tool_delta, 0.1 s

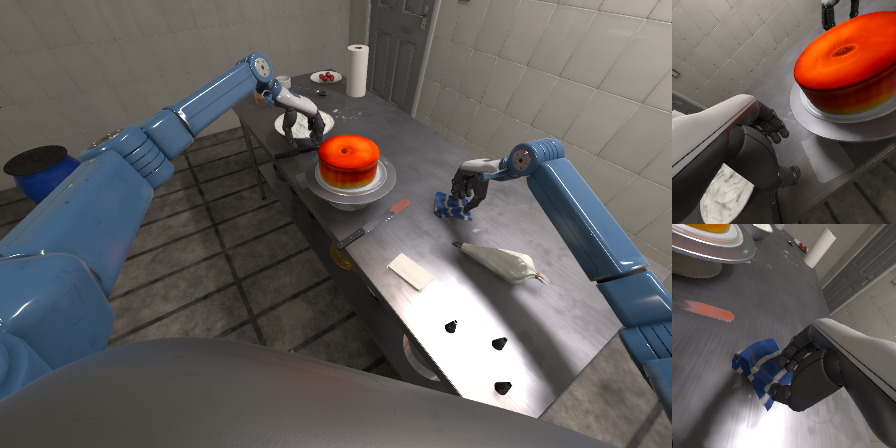R 425 612 648, 1 100 -2, -23 2 97, 35, tips 22 38 176, 30 94 178, 6 95 178, -18 96 173, -39 99 155. L -113 522 862, 0 100 0, -91 0 -40, 60, tips 21 -26 176, 30 -107 178, 6 -107 178, -18 -108 173, -40 -111 155. Camera 654, 0 75 66, 100 0 0

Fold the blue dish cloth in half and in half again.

R500503499500500501495t500505499i500497499m500500500r500500500l500500500 L500500500500500500501t500500500i500500500m500500500r500499500l500500500
